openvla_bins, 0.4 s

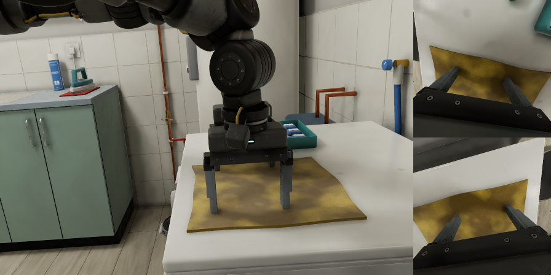R 66 101 522, 8 96 28, -100 8 2, 100. L 77 51 687, 8 96 28, 100 -8 -1, 100. Camera 266, -7 -96 -28

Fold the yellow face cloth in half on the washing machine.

143 119 125 128 128 128 232 137 119 125 128 128 128 232
